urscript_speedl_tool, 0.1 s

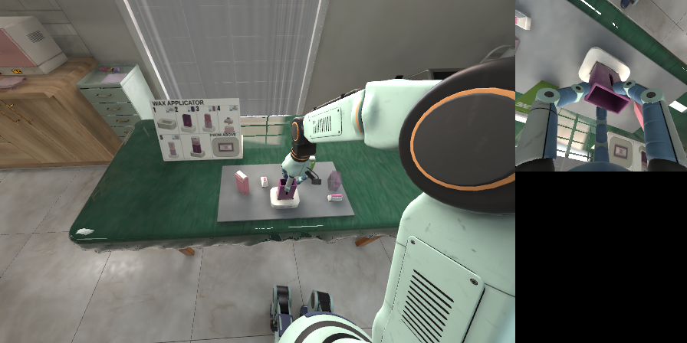R 129 548 369, -2 100 1, -100 -2 -5, 38, tips 0 -26 146, 24 14 146, -23 14 146. Base. Camera 1464, 0 79 61, 100 0 0

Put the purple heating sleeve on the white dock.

speedl(in_tool([0.001, 0.000, 0.016, 0.00, 0.00, 0.00]), a=5)
rq_move(213)
set_thumb([0.000, 0.000, 0.000])
set_index([0.000, 0.000, 0.000])
set_middle([0.000, 0.000, 0.000])
set_base([0.000, 0.000, 0.00])
